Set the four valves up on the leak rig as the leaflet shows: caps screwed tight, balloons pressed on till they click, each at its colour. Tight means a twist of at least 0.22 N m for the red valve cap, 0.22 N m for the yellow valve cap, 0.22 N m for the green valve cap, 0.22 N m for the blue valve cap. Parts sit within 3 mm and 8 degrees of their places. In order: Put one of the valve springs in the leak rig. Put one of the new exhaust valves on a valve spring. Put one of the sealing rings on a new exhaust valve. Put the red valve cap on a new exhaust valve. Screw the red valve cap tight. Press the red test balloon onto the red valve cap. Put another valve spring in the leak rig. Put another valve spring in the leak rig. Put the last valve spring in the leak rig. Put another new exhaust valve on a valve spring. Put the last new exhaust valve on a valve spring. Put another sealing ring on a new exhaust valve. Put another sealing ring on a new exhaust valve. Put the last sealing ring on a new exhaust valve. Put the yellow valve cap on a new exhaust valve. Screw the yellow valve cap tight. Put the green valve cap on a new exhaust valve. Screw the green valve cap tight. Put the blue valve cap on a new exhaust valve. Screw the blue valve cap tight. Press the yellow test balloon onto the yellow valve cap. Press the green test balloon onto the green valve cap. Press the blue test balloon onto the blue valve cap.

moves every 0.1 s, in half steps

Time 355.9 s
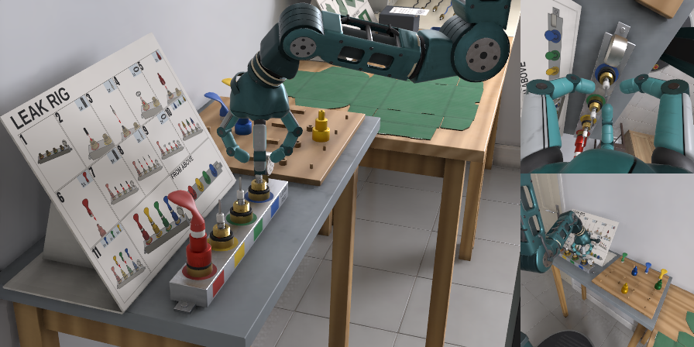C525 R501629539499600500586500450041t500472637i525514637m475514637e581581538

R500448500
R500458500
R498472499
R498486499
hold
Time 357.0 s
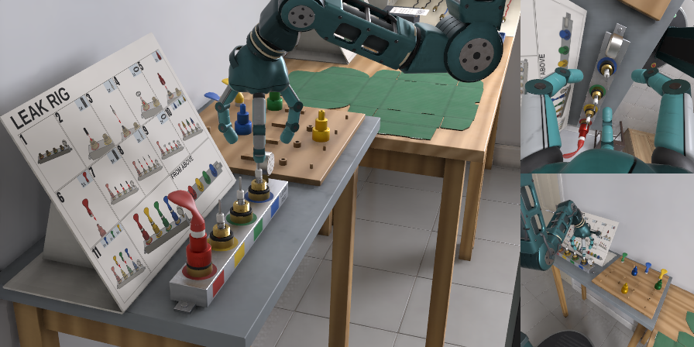C525 R501620539500600500586500450081t500451651i542524651m458524651e579581538

hold
Rt500482498i518510498m482510498
hold
Rt500496499i505503499
Rt500501500i499500500m500500499
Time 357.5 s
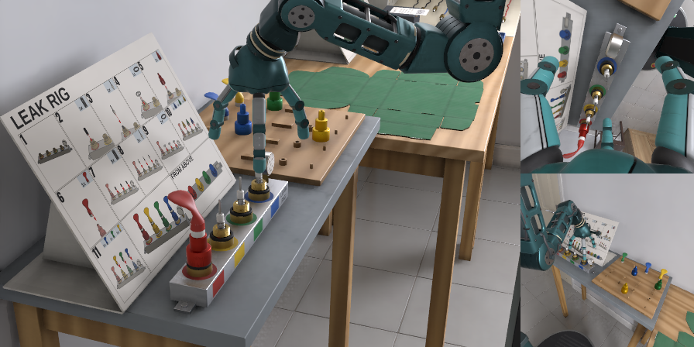C525 R501620539500600500586500450148t500416652i573542652m428542652e579581538

R507498509500504500500t500515500i493496500m506496500
R514498523500508500500i489494500m511494500
R527496539500514500500i490494500m511494500
R537496552500520500500t500505500i490494500m510494500
R538498561500526500500t500503500i490494500m510494500
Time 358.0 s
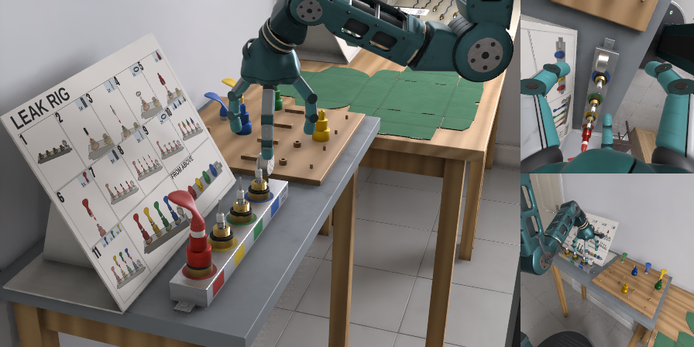C525 R506619546500600500581500442122t500431652i560535653m440535652e583581538

R532502565500532500500t500504500i490494500m510494500
R528504565501534498500t500505500i490494500m510494500
R526504564501536498500t500507500i490494500m510494500
R525504566503536499500t500508500i490494500m510494500
R525502566502536501500t500509500i490494500m510494500
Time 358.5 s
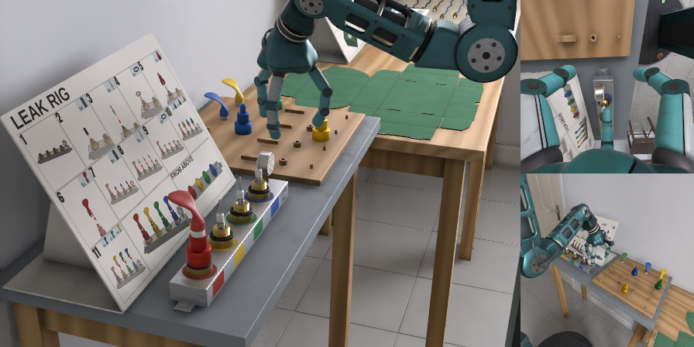C525 R514620564500600500558500419090t500441653i544525653m456525652e586581537

R526502564500534500500t500509500i490494500m510494500
R526502564501536498500t500509500i490494500m510494500
R526502564503536499500t500508500i489494500m510494500
R526504563503536499500t500511500i494497500m505497500
R526504563500536500500t500512500i495497500m505497500
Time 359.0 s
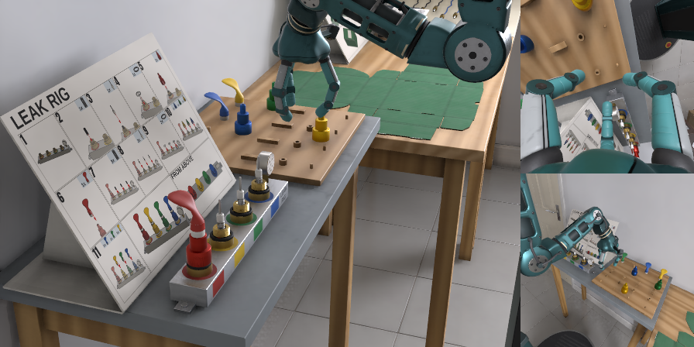C525 R520621581500600499530499404060t500456653i531518653m469518653e583581537

R526504564500536500500t500512500i497498500m504498500
R526502564503534499500t500501499i497498499m503498499
R526502564503534499500t500504499i492496498m508495498
R524504564501534498500t500504500i499500500m501500500
R524506564500534500500t500504501
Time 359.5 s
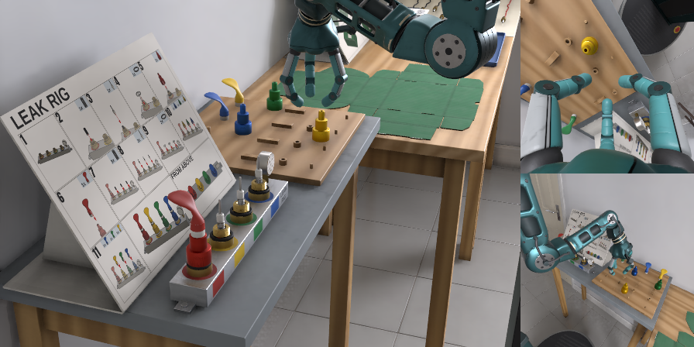C525 R526621596500600499502499400045t500464652i525514652m475514651e578581541

R525510562501530498500t500504501
R526514558503526499500t500501500
R521520549503520499500t500502500
R519524538502516501500
R512522524
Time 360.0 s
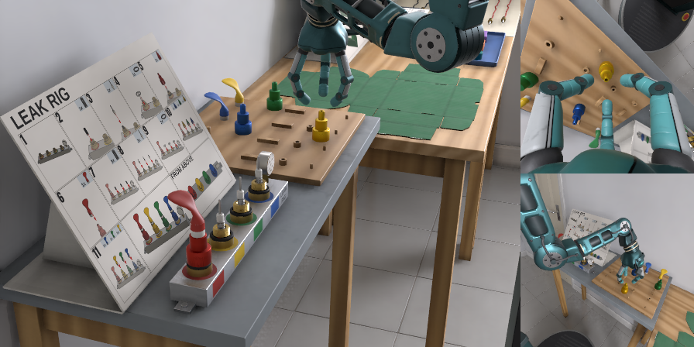C525 R532626610500600500480500402046t500468653i527516653m473516652e574580546

R505518509500504500500
R500510500
hold
hold
R500508500
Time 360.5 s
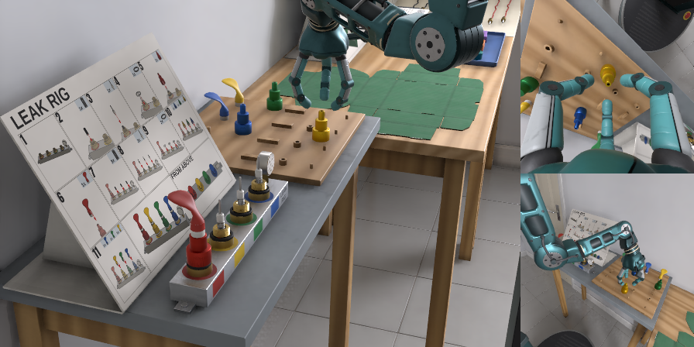C525 R532628611500600500479500402046t500468653i527516653m473516652e574580547

R500518500
R501528498
R501534498
R501538498
R500538500
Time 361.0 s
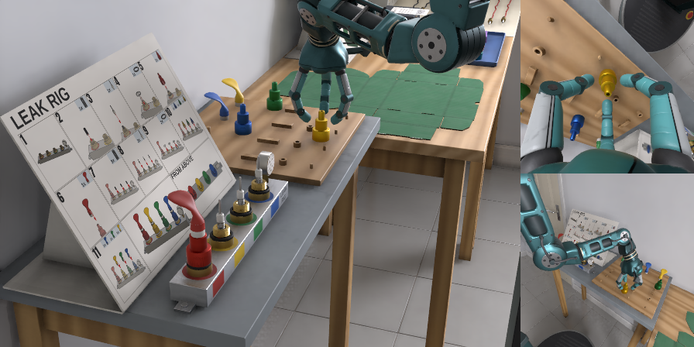C525 R532635610500600499479499402046t500468653i527516653m473516652e574580546

R502538501
R502536501
R503530499
R501520498
R501510498
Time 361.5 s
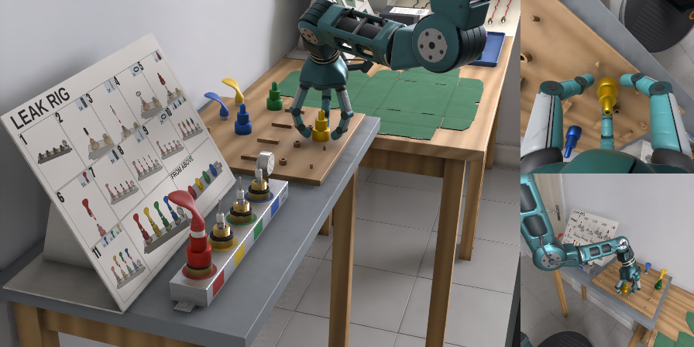C525 R533643610500600499479499402046t500468653i527516653m473516652e574580546

R498504499
hold
hold
Rt500504500i497499500m502499500
Rt500506500i496497500m504498500
Rt500506500
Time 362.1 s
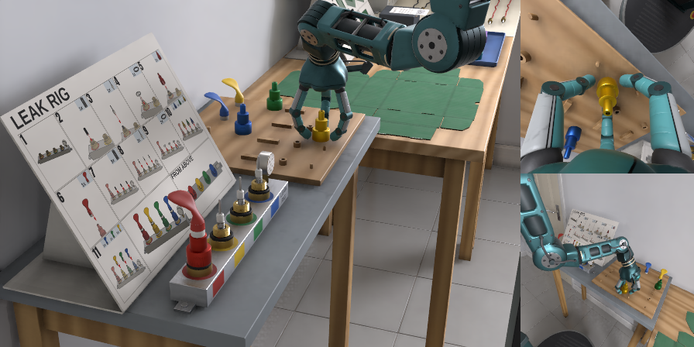C525 R532644610500600500479500402044t500470653i526515653m473515652e574580546

Rt500506500i495497500m504498500
Rt500506500i495497500m504498500
Rt500506500m504498500
Rt500501500i495497500m501500500
Rt500505498i495497498m505497498
R500500500t500511495i487493494m513492494
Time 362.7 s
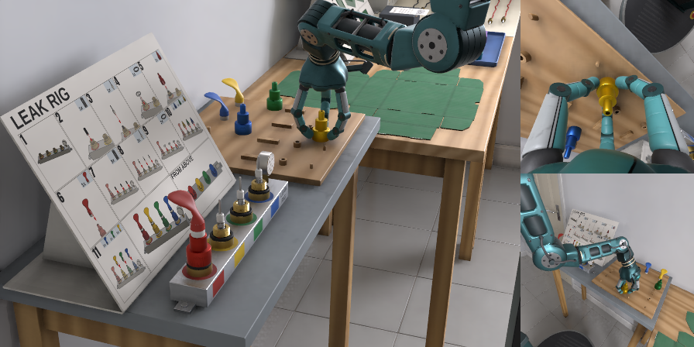C525 R532644610500600500479500402031t500478653i520512653m478513653e574580546

Rt500516493i482490490m519489491
Rt500512494i486492492m515491493
Rm514492493
Rt500512494
Rm515491493
hold
Rt500513495i485492493
Rt500513494m516490492
R500498500t500514494i485491492
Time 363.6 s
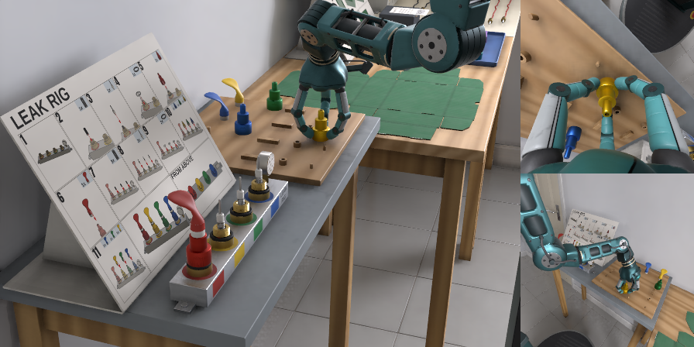C525 R532644610500600500479500402029t500479652i519511652m479512652e574580546

R500490500i484491492m517490492
R500478500m517490491
R500466500t500515494m517489491
R500456496500498500500t500515493i483490491m518489490
R493450480500492500500
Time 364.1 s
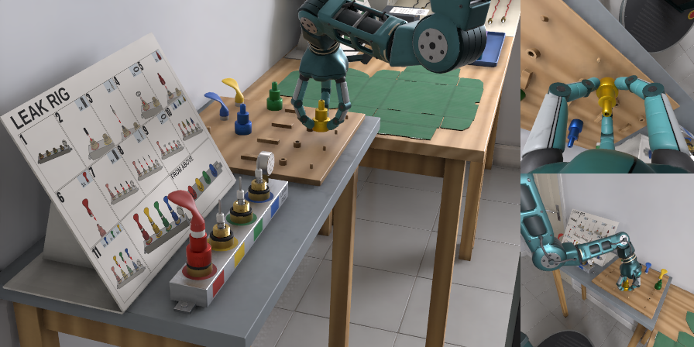C525 R532637610500600500479500402028t500479652i519511652m479512652e575580545

R485444464500486500500t500516493m518488491
R479442451500482500500i482490490m519488490
R479442446500480500500m519488490
R478450442498478499500t500516492m519488490
R477462439498476499500
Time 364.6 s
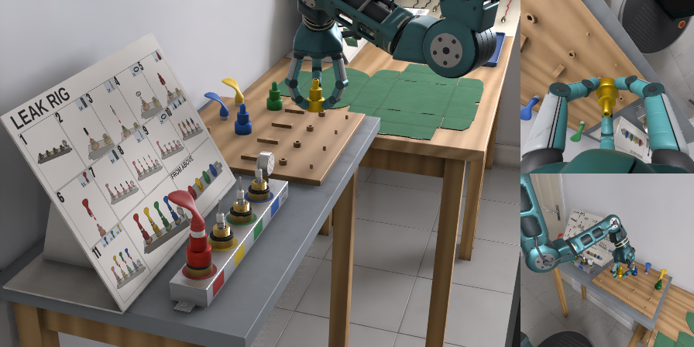C525 R528623598500600500495500400028t500479652i519511652m479512652e578581541

R474478437498470499500
R472490435500466500500
R473496433500464500500
R473496433498464499500m519488490
R473496433497464501500m519488490
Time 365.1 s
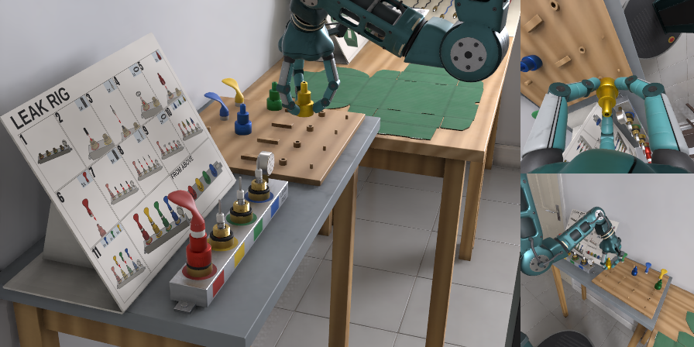C525 R521620581501600501524500403028t500479652i519511652m479512652e583581538

R471496432497464501500m519487490
R473496433499464502500m519487490
R472496435500466500500m519487490
R472496435498464499500m519487490
R471496434497464501500m519487490
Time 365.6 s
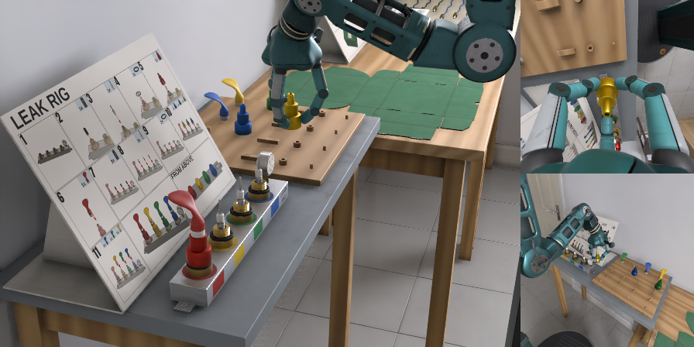C525 R514619564501600501553500415028t500479652i519511651m479512652e585581538

R471498432497464501500m519487490
R473498433500464500500m519487490
R473498433500464500500m519487490
R472496435497466501500m519487490
R471496434497464501500m519487490
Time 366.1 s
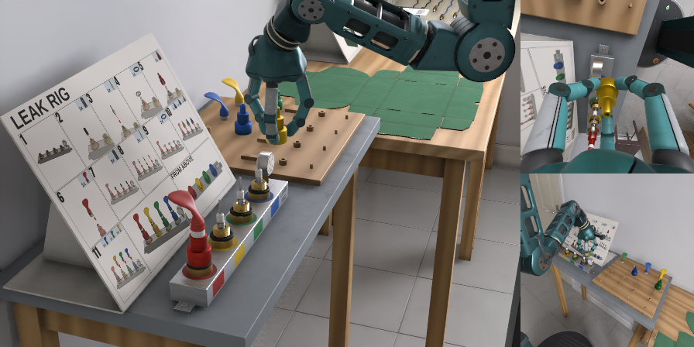C525 R507618547500600501577500436028t500479652i519511651m479512652e583581538

R471496434498464499500m519487490
R473496433498464499500m519487490
R476496432499464502500m519487490
R476496432499464502500m519487489
R473496433498464499500m519487489
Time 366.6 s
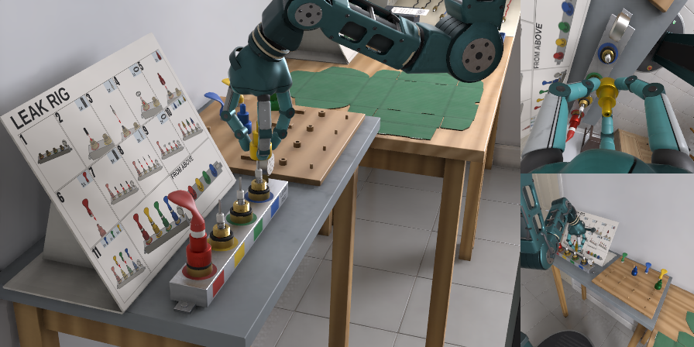C525 R501617530500600501593500464028t500479652i519511651m479512652e578581537

R472496435498464499500m519486489
R471496434497464501500m519486489
R471498434499466502500i483489491m519486489
R471500434500468500500m519486489
R468502440500474500500m519486489
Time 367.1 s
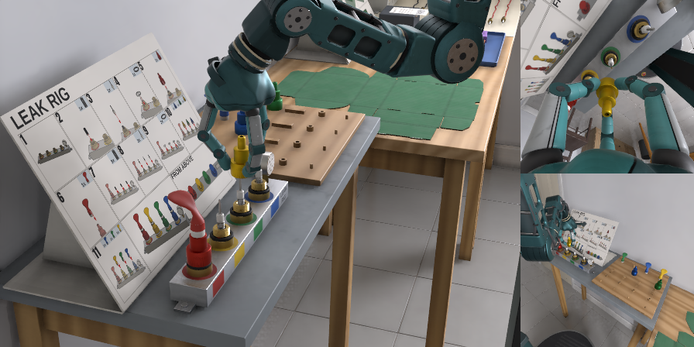C525 R493617513500600501600500494028t500479652i519511651m479512652e570580534

R466504445498478499500m519486489
R469508455498482499500i483489491m519486489
R474512463497482501500i483489491m519486489
R486512481499484502500i483489491m519486489
R496508494499488502500i483489491m519486489
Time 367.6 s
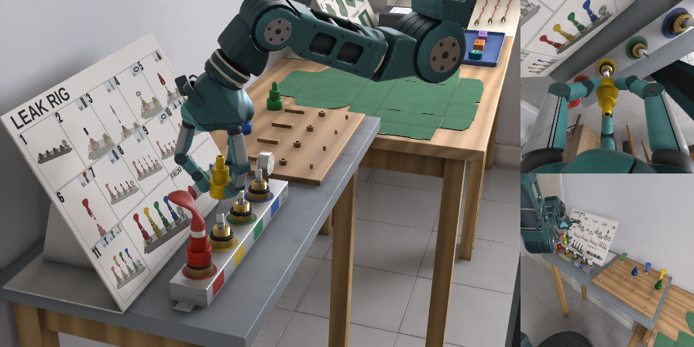C525 R487619502500600500600499510028t500479652i519511651m479512652e562578530

R502504501i483489491m518486489
R502502501i483489491m518486489
Ri483489491m518486489
Ri483489491m518486489
Ri483489491m518486489
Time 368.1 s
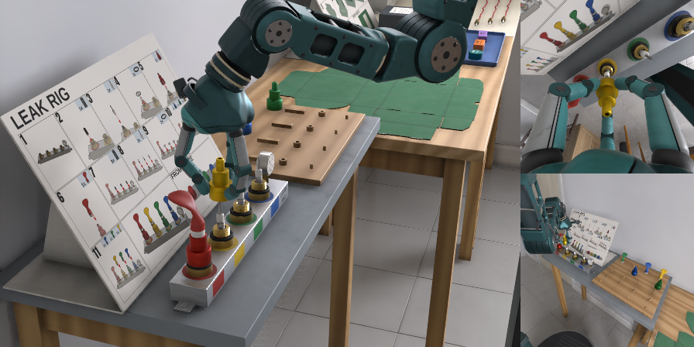C525 R487620502500600500599500513028t500479652i519511651m479512652e563578530

R499504502498500499500i483489491m518486489
R499510502i483489491m518486489
R498518504496500498500i483489491m518486489
R498522504496500500500i483489491m518486489
R499526502i483489491m518485489
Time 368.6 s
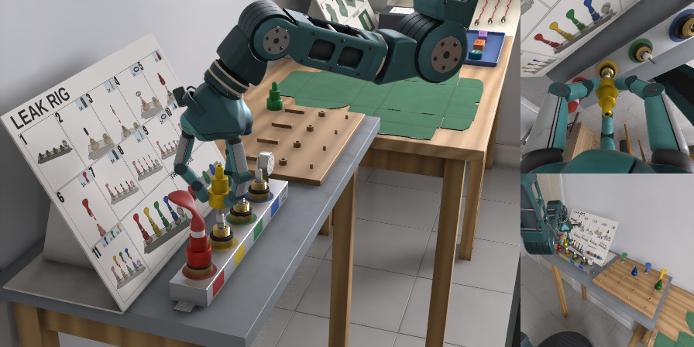C525 R486624502500600497599500513028t500479652i519511651m479512652e563579531

R500530500i483489491m518485489
R500530500i483489491m518485489
R502530501i483489491m518485489
R500524500i483489491m518485489
R500516500i483489491m518485489
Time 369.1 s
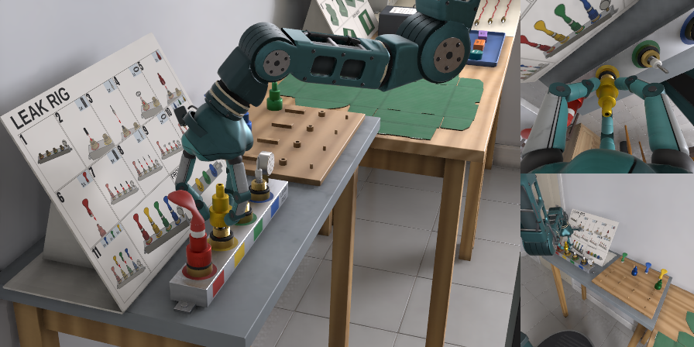C525 R486631502500600497599500513028t500479652i519511651m479512652e565579531

R500508500i483489491m518485489
Ri483489491m518485489
Ri483489491m518485489
Ri483489491m518485489
Ri483489491m518485489
R500500500i483489491m518485489
R500502500i483489491m518485489
R500504500i483489491m518485489
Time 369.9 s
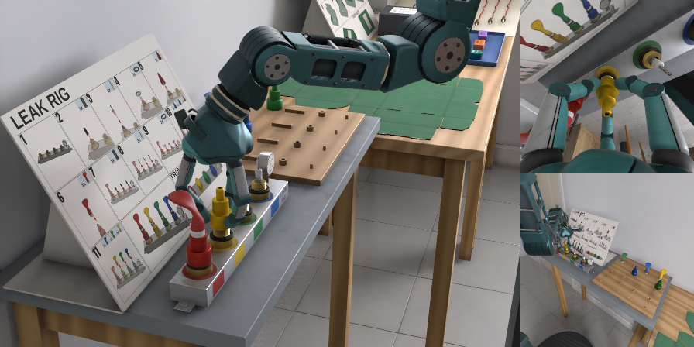C525 R486632502500600497599500513028t500479652i519511651m479512652e565579531

R500506500i483489491m518485489
R500508500i483489491m518485489
R500508500i483489491m518485489
R500506500i483489491m518484489
R500506500i483489491m518484489
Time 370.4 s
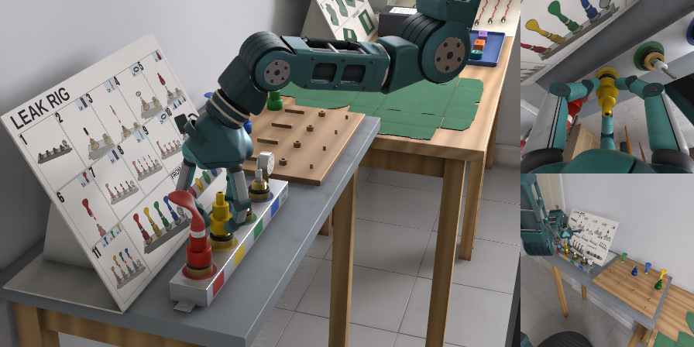C525 R486634502500600497599500513028t500479652i519511651m479512652e565579531

R500506500i484489491m518484489
R500504500i484489491m518484489
Ri484489492m518484489
R500502500i484489492m518484489
Ri484489492m518484489
Ri484489492m518484489
R500502500500502500500i484489492m518484489
R500502500500514500500i484489492m518484489
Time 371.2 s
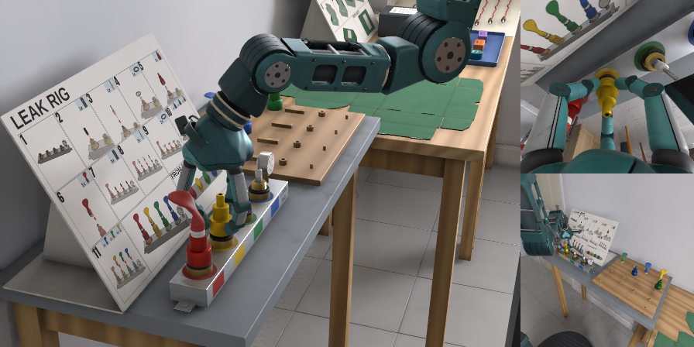C525 R486634502500600497599500513028t500479652i519511652m479512652e565579531

R500502500500530500500i484489492m518484489
R500502500498540499500i484489492m518484489
R500502500500540500500i484489492m518484489
R500502500501540498500i484489492m518484489
R500502500501540498500i484489492m518484489
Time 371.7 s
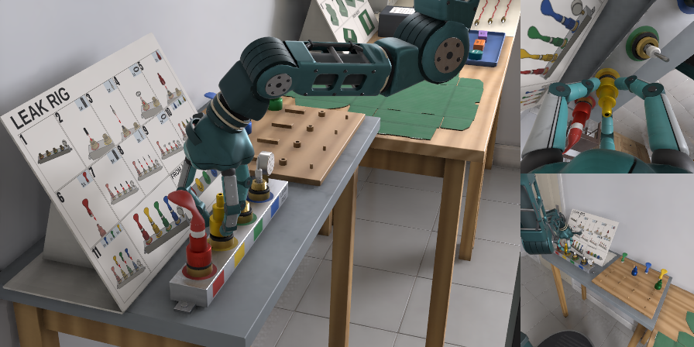C525 R486635502500600497598500479028t500479652i519511652m479512652e563579529

R500502500500542500500i484489492m518484489
R500502500500542500500i484489492m518484489
R500502500500540500500i484489492m518484489
R500502500500540500500i484489492m518484489
R501502498500540500500i484489492m518484489
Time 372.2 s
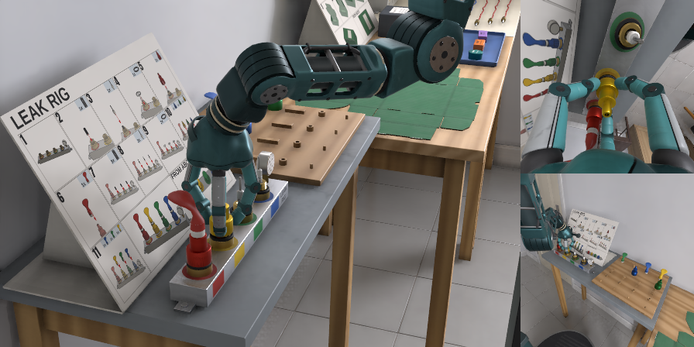C525 R487635502498600497586500449028t500479652i519511652m479512652e560577527

R501502498500540500500t499516493i484489492m518484489
R501502498500540500500t499516493i484489492m517484489
R501502498500540500500t499516493i484489492m517484489
R501502498501540498500t499516493i484489492m518484489
R500502500501540498500i485489492m517484489
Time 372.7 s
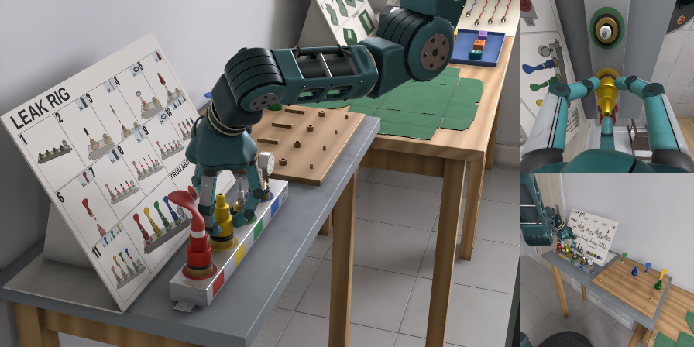C525 R487635502498600498560500420028t500479652i519511652m479512652e556576523

R500502500500540500500i485489492m517484489
R500502500500540500500t499517492i485489492m517484489
R500502500498540499500i485489492m517484489
R500502500498540499500i485489492m517484489
R500502500500540500500t499516493i485489492m517483489
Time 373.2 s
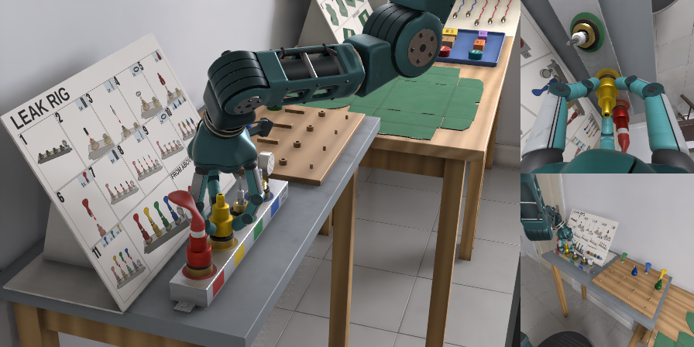C525 R487635502497600499528500404028t500479652i519511652m479512652e551573520

R498502499501540498500t499516493i485489492m517483489
R498502499501540498500i485489492m517483489
R498502499500540500500t499516493i485489492m517483489
R500502500500540500500i485489492m517483489
R500502500498538499500i485489492m517483489
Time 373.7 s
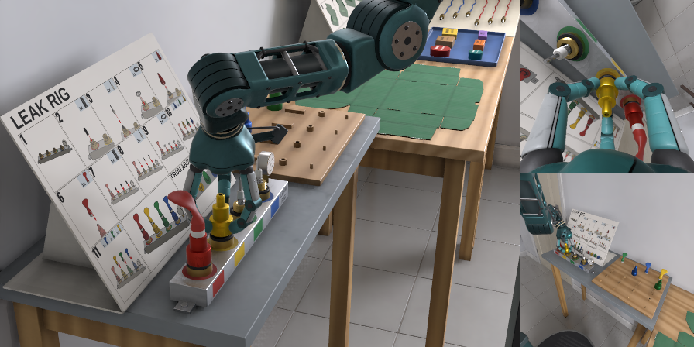C525 R487635502497600500493500400028t500479652i519511652m479512652e545570517

R500502500498524499500i485489492m517483489
R500502500500510500500i485489492m517483489
Ri485489492m517483489
Ri485489492m517483489
Rt500513494i489492494m514488492
R497500501499498497500t500504499i496497499m505495498
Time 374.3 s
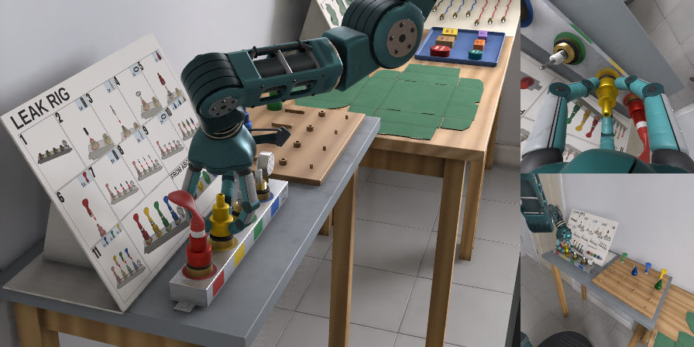C525 R487635502497600501485500401028t500479652i519511652m479512652e543569516

R497500501498498495500t500499500i501500500m499500500
R497500501498500495500t500499500
R498500499499496497500t500498500i501501500m499501500
R498500499500470500500t500498500i501501500m498501500
R498500499500442500500t500497500i502501500m497502500
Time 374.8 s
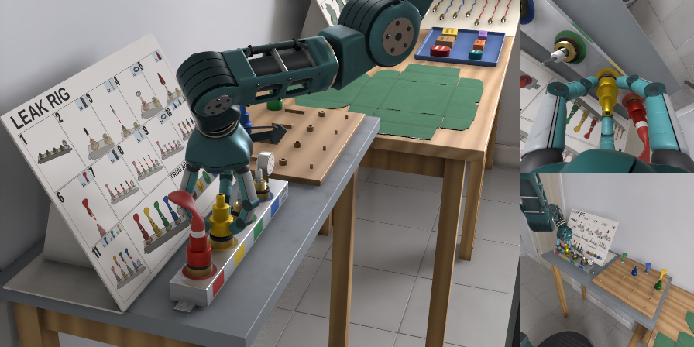C525 R487634502500600500488500401033t500476653i521512652m478513652e543568517

R500500500500428500500t500497499i502501499m498501499
R500500500500426500500t500498499m501500500
R502500501502426501500
R500500500501426503500i501501501m500500501
R500500500499426502500t500499501
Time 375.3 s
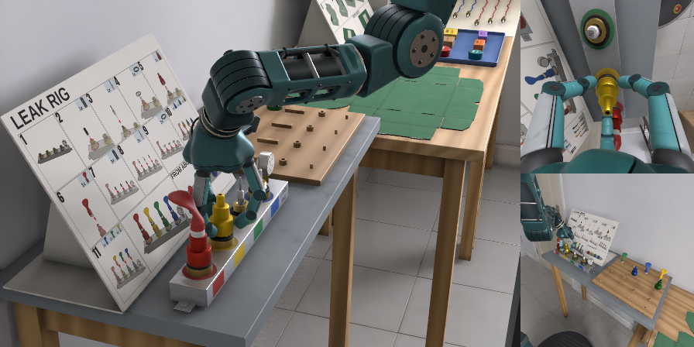C525 R487634502501600500549500413037t500473652i523513651m477514652e553574521

R499500502498426499500i501501501
R501500503500426500500
R502500501499426502500
R500500500499426502500
R497500501500426500500
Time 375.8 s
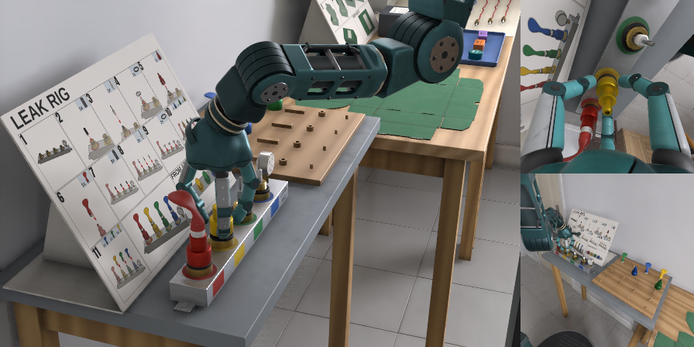C525 R487634502500600500595500467039t500472653i524514653m476514652e561578527

R500500500500424500500
R500500500500430500500
R499500502499454502500
hold
hold
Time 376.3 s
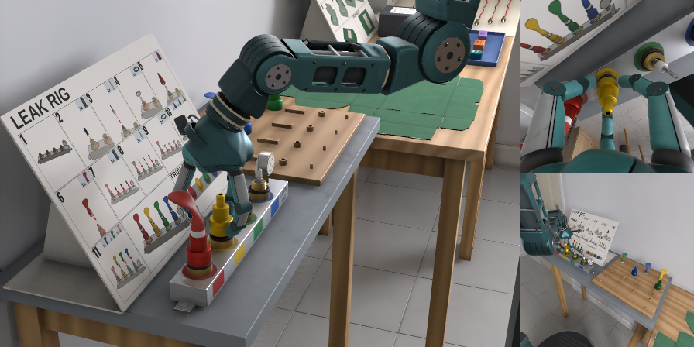C525 R486634502500600500599500514039t500472653i524514653m476514652e565579531

hold
Rt500503500i497499500m502499500
Rt500505500i496497500m504498500
Rt500505500
R500500500t500505500i495497500m504497500
Rt500505500i495497500m500500499
Rt500505498i494496497m507496497
